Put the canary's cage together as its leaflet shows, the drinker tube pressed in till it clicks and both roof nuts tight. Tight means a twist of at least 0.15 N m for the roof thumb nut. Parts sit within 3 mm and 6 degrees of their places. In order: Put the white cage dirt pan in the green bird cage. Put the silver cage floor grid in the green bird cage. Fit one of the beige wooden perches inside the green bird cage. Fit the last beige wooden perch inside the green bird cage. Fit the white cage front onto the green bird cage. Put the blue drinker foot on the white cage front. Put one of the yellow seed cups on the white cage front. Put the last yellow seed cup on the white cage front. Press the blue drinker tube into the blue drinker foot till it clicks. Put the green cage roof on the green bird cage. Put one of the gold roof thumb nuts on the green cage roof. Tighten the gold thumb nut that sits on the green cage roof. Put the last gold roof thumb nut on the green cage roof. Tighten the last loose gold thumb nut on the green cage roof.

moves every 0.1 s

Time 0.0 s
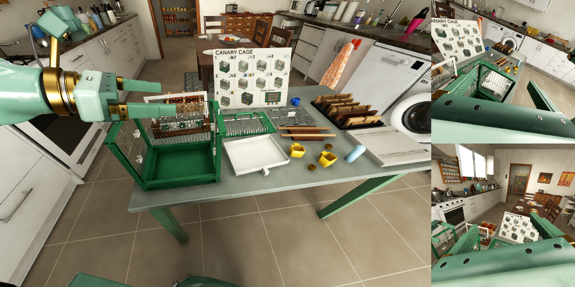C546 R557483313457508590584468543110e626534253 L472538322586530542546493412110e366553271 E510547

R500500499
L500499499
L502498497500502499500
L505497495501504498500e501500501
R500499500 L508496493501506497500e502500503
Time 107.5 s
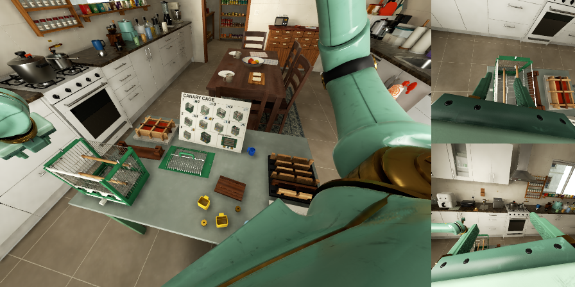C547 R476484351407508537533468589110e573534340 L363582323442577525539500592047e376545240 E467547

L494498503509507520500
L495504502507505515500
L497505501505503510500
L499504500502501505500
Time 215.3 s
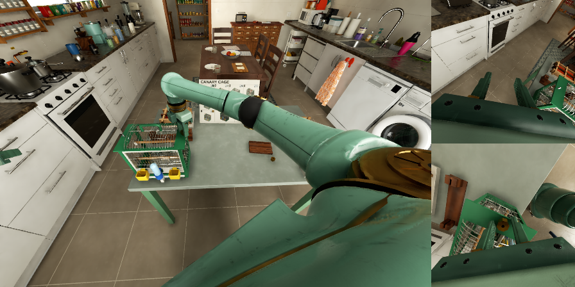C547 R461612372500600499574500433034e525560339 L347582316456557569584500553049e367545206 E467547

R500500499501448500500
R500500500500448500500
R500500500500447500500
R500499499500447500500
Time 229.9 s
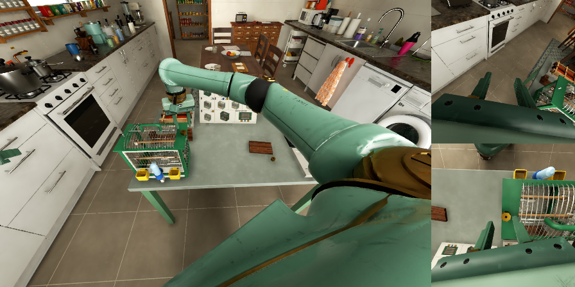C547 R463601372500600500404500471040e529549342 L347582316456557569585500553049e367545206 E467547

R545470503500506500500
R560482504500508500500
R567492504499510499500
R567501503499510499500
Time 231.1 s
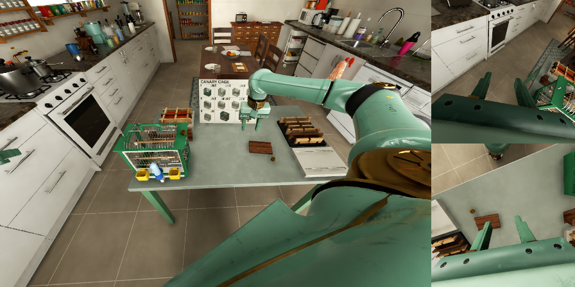C547 R539612376500600500400500508049e592547331 L347582316456557569585500553049e367545206 E467547

R556536502500508500500
R553539502500508500500
R550541502500507500500
R548544502500507499500
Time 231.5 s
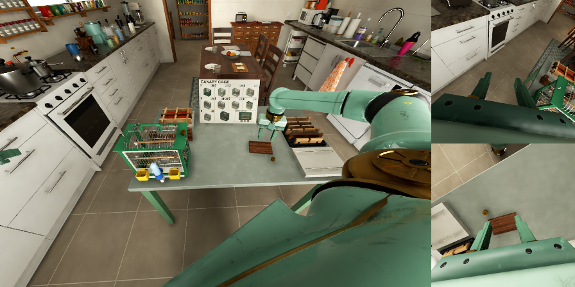C547 R558627377500600500402500518049e600548323 L347582316456557569585500553049e367545206 E467547

R545546502500507499500
R540544502501506500500
R534539502501505500500
R526531501501504500500
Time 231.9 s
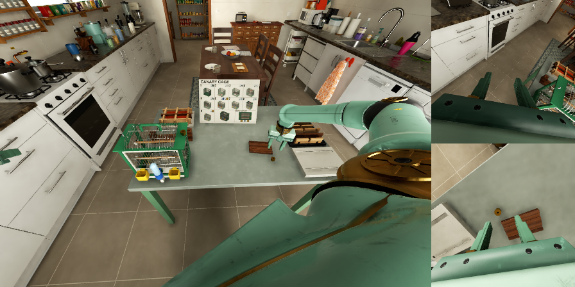C547 R577646378501600499404501527049e601552322 L347582316456557569585500553049e367545206 E467547

R518522501
R510512500500501500500
R504505500500501500500
hold
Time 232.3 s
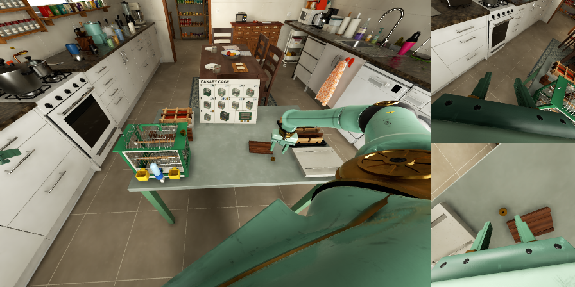C547 R581651378500600500404500529049e600554322 L347582316456557569584500553049e367545206 E467547

hold
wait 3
R499501500
hold
hold
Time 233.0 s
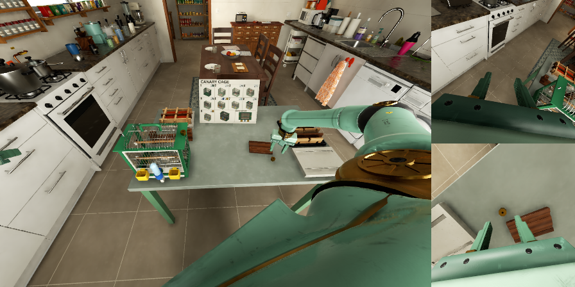C547 R580652378500600500404500529049e600555322 L347582316456557569584500553049e367545206 E467547

hold
R501511501500495500496
R502523502500490500491
R502531502501488500500
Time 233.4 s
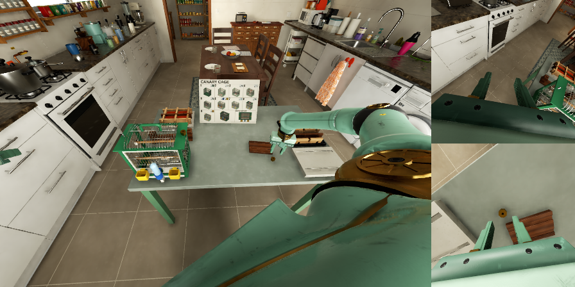C547 R580656379500600500403500523040e597558324 L347582316456557569585500553049e367545206 E467547

R502532502501489500500
R501528501500493500500
R500523500500497500500
R500518500
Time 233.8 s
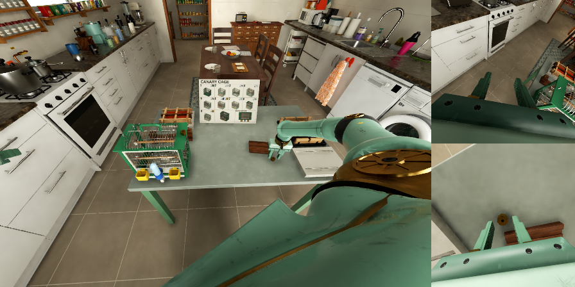C547 R581667379500600500401500512040e591566325 L347582316456557569585500553049e367545206 E467547

R500514500
R500508499
hold
hold
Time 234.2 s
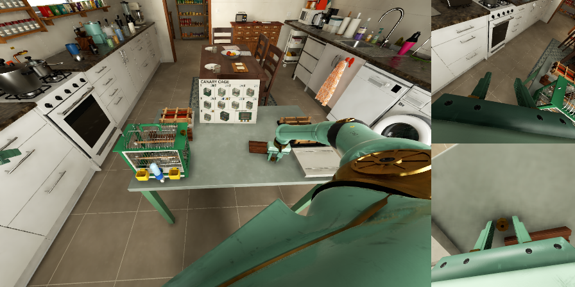C547 R581672379500600500401500512040e589569325 L347582316456557569584500553049e367545206 E467547

hold
hold
R501499500500500500460
hold
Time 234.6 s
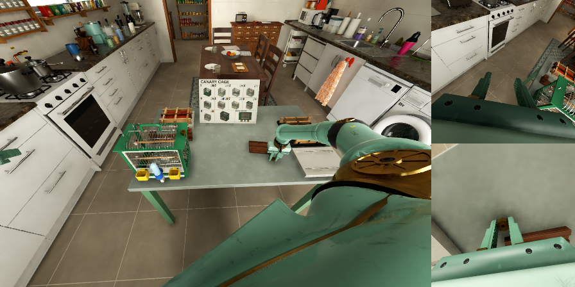C547 R581672379500600500401500512023e589569325 L347582316456557569584500553049e367545206 E467547

R500500500
hold
R500495500
R500487500e507487501
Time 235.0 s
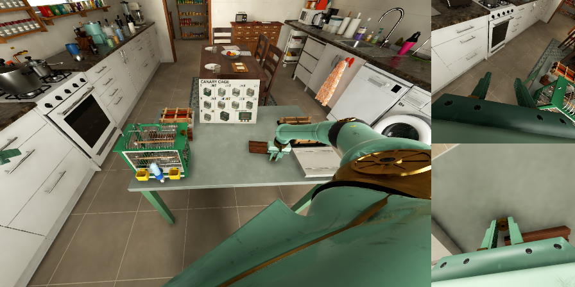C547 R581671379500600500401500512022e590569325 L347582316456557569585500553049e367545206 E467547

R500481500
R500478499
R500479500
R501484500
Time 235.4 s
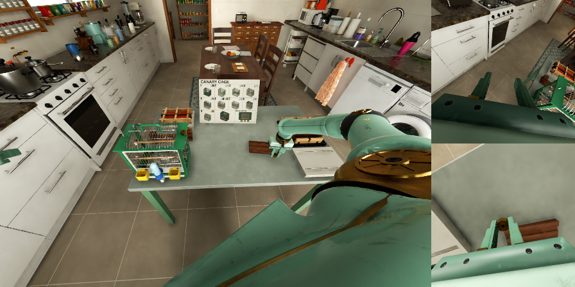C547 R581662379500600500401500512022e594562325 L347582316456557569584500553049e367545206 E467547

R500490500
hold
hold
hold
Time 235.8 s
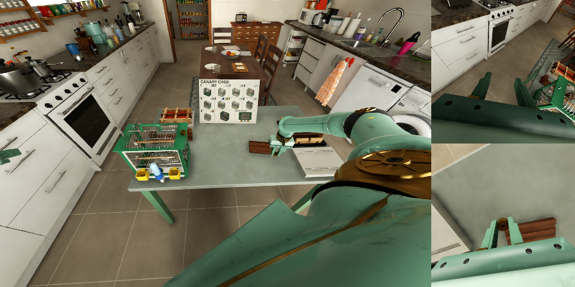C547 R581661379500600500401500512022e595561325 L347582316456557569584500553049e367545206 E467547

R496496495500494500500
R491491490500486500500
R486484485500477500500
R481480481500471500500
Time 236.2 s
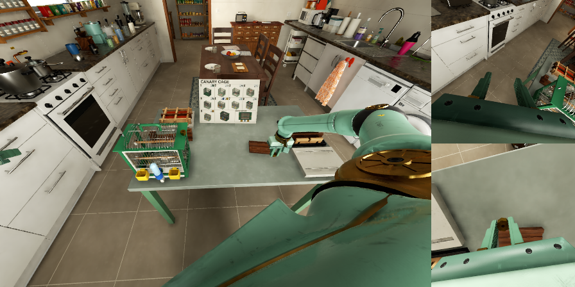C547 R576656375500600500401500488022e598557323 L347582316456557569584500553049e367545206 E467547

R478478478500466500500
R476478478499464500500
R476477479499464500500
R476477481499464500500
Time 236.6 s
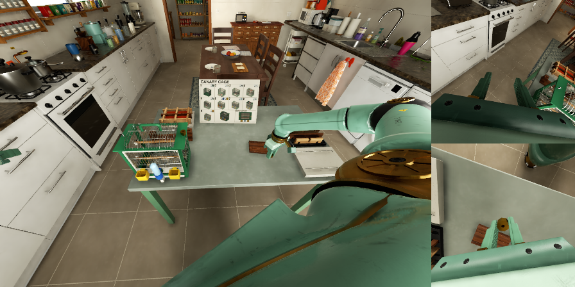C547 R567647366500600501420501441022e603551320 L347582316456557569584500553049e367545206 E467547

R475477484499463500500
R475477487499463500500
R475477489499464500500
R475477491500464500500
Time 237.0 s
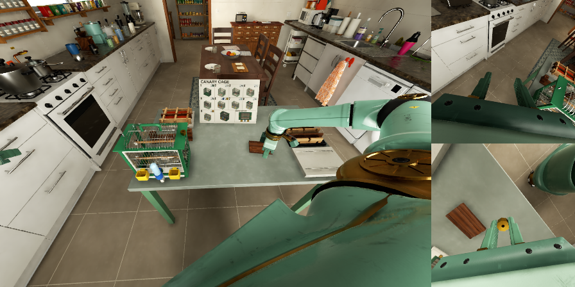C547 R556637361500600500461500408022e605548319 L347582316456557569584500554049e367545206 E467547

R475477492500464500500
R474477494499464500500
R474477495499464500500
R474477497500464500500
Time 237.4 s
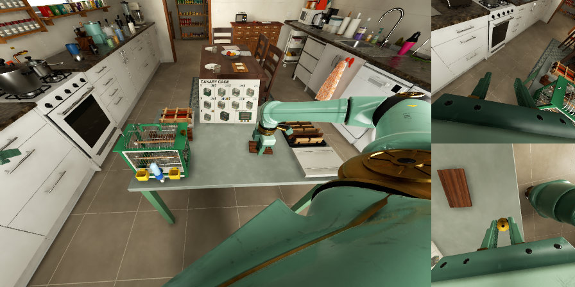C547 R546628358500600500513500401022e603548321 L347582316456557569584500554049e367545206 E467547

R474476497500464500500
R474476497499464500500e488501511
R474477498499464500500e487499512
R474477498500464500500
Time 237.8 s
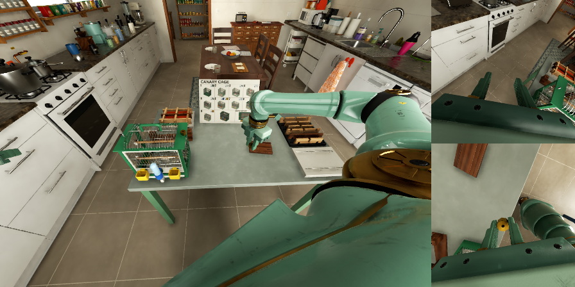C547 R534618358500600499561500421022e598549325 L347582316456557569584500554049e367545206 E467547

R474477498500464500500
R474477499500464500500
R474476500500464500500
R474476501500464500500
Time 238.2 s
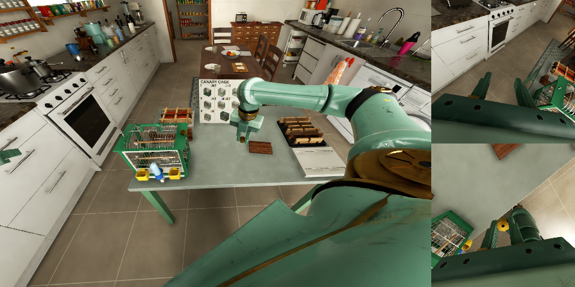C547 R524608357500600500593500462022e592550330 L347582316456557569584500554049e367545206 E467547

R474477503500464500500
R473477505500464500500
R473477508500464500500
R473476510500464500500
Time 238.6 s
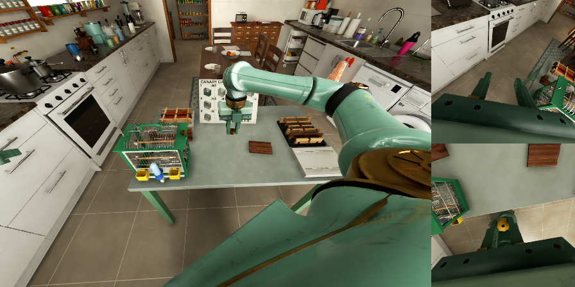C547 R512599360500600500599500514022e582550336 L347582316456557569584500554049e367545206 E467547

R473476512500464500500
R473477514500464500500
R473477516500465500500
R474478516500466500500
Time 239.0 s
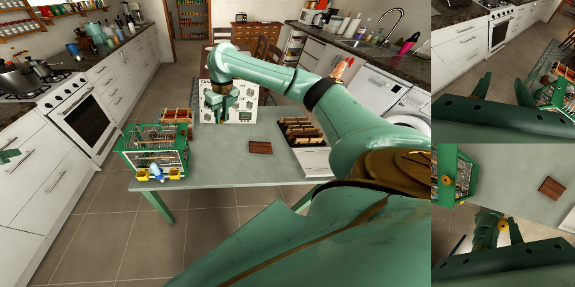C547 R501589367501600499579500561022e569549341 L347582316456557569584500554049e367545206 E467547

R478481514501471501500
R483485512501476501500
R488489509501483500500
R492492506500489500500
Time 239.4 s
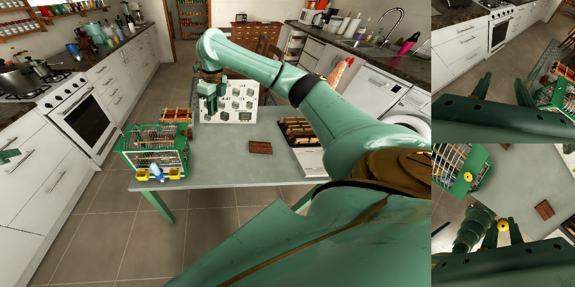C547 R494584371501600500556500583022e559547344 L347582316456557569584500554049e367545206 E467547

R496496503500495500500
hold
hold
hold
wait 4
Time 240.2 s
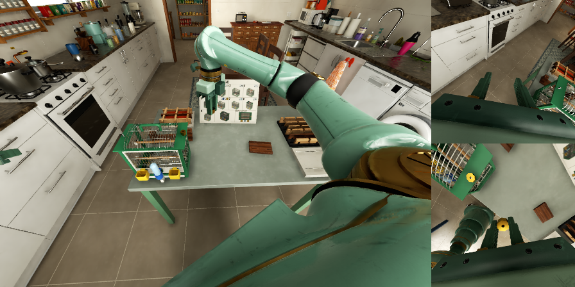C547 R494583372501600500554500584022e557547344 L347582316456557569584500553049e367545206 E467547

hold
B503502503
B507503506
B511505509
B513507511
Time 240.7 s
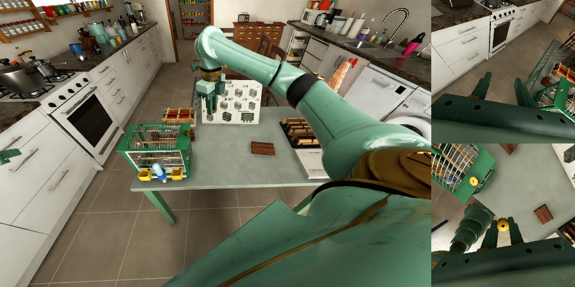C547 R494583372500600500554500584022e556547345 L346582316456557569584500554049e366545206 E467547

R500500500500499500500 B516509514
B519510517
B522511519
B524512520
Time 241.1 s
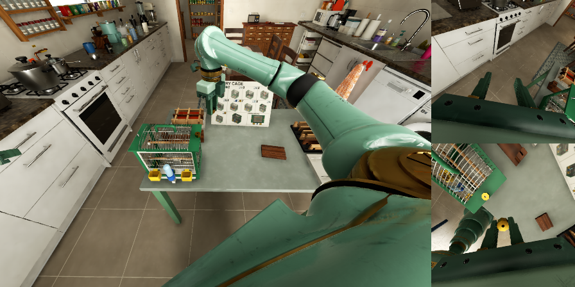C547 R494583372500600500553500585022e557547344 L346582316456557569584500554049e367545206 E467547

B526513522
B527514523
B527514523
R500499499 B527514523
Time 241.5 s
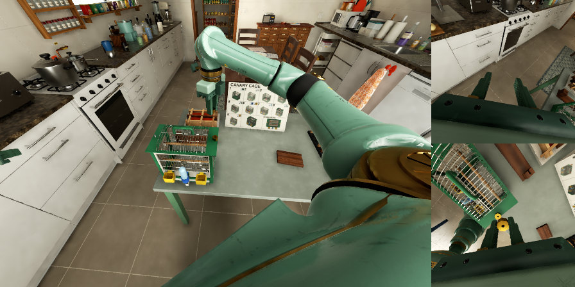C547 R494583372500600500553500585022e555547345 L347582316456557569584500553049e366545206 E467547

B526514523
B526513522
B524513521
B522512519
